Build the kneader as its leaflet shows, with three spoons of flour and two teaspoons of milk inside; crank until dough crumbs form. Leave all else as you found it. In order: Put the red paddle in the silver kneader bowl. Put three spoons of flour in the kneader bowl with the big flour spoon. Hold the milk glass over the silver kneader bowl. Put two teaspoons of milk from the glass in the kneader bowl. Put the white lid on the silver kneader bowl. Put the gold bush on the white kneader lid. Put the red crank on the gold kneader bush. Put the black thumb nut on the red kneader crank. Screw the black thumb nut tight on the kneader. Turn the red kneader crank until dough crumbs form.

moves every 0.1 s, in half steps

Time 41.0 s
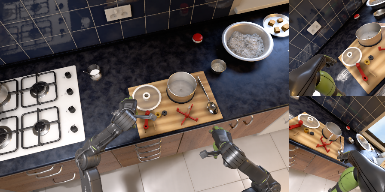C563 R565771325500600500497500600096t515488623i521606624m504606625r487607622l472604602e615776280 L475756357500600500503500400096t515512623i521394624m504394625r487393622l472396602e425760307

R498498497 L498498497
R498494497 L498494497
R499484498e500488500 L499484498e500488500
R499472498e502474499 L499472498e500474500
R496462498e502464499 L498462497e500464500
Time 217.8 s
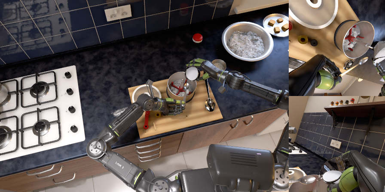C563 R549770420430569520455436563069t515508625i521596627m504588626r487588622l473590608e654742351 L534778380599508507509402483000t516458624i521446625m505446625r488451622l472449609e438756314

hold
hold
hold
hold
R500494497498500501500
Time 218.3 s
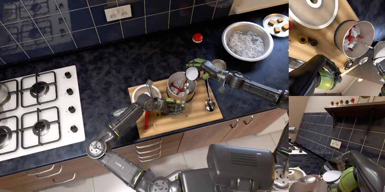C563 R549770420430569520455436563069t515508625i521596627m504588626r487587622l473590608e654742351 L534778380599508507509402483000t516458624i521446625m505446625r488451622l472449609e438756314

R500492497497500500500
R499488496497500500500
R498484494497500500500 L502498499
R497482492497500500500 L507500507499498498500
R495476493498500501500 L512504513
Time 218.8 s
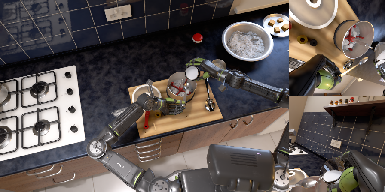C563 R549768419430570518455438564069t515508625i521596627m504588626r487587622l473590608e654737351 L535778380599507508509402483000t516458624i521446625m505446625r488451622l472449609e439756315

R494476492498500501500 L513506518499498498500
R493474490 L513504518499498498500
R495474489 L510502520499498498500
R495474486 L509500523499498498500
R495476486 L507498524
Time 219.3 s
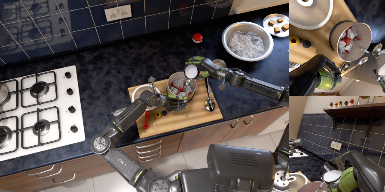C563 R547762417430569517455439565069t515508625i521596627m504588626r487587622l473590608e653733351 L538780387599506509507401485000t516458624i521446625m505446625r488451622l472449609e443758320

R496476491503500500500 L506496525
R496482491504500499500 L506496525498500501500
R497484490504500499500 L507496524
R499490491504500499500 L505496524
R500492493504500499500 L504496522
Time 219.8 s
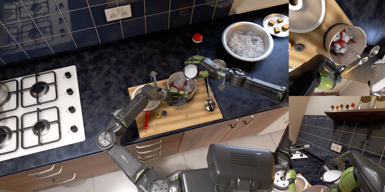C563 R546758415431569520455437563069t515508625i521596627m504588626r487587622l473590608e654733350 L540779394599507509508401485000t516458624i521446625m505446625r488451622l472449609e447758325

R501494494503500500500 L504498512
hold
hold
hold
hold
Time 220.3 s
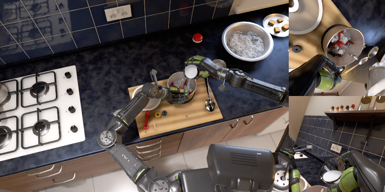C563 R546758415430569520455436563069t515508625i521596627m504588626r487587622l473590608e655733350 L540779396599507509508401485000t516458624i521446625m505446625r488451622l472449609e449758326

hold
hold
hold
hold
hold
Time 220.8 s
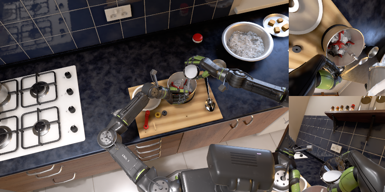C563 R546758415430569520455436563069t515508625i521596627m504588626r487587622l473590608e654733350 L540779396599507509508401485000t516458624i521446625m505446625r488451622l472449609e449758326

hold
hold
R500498493504500499500
R500500490507500500500
R503500493
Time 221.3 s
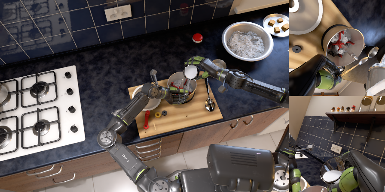C563 R546758414431569522455435561069t515508625i521596627m504587626r487587622l473590608e655736350 L540779396599507509508401485000t516458624i521446625m505446625r488451622l472449609e449758326

hold
hold
hold
hold
hold
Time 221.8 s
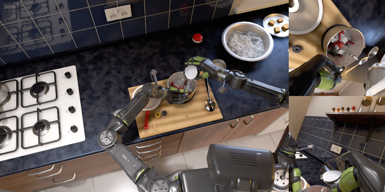C563 R546758414431568522455435561069t515508625i521596627m504588626r487587622l473590608e655736350 L540779396599507509508401485000t516458624i521446625m505446625r488451622l472449609e449758326

hold
R499496496502500499500
Lt500485494
R499498496503500500500
hold
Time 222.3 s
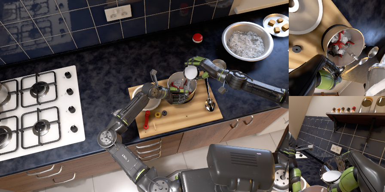C563 R546758414431568523455434560069t515508625i521596627m504588626r487587622l473590608e656737350 L540779396599507509508401485000t515458624i521446625m505446625r488451622l472449609e449758326

hold
hold
hold
hold
hold
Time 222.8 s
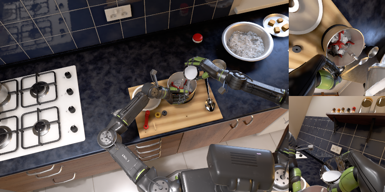C563 R546758414431568523455434560069t515508625i521596627m504587626r487587622l473590608e656738350 L540779396599507509508401485000t515458624i521446625m505446625r488451622l472449609e449758326

R502496499497500500500
R503494500494500499500
R500492500494500502500
R500494500494500502500
hold
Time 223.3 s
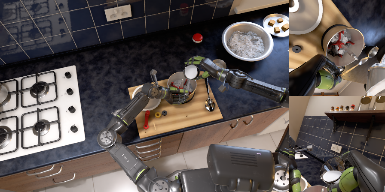C563 R546758414430569520455437563069t515508625i521596627m504588626r487587622l473590608e655734350 L540779396599507509508401485000t515458624i521446625m505446625r488451622l472449609e449758326

hold
hold
hold
hold
hold
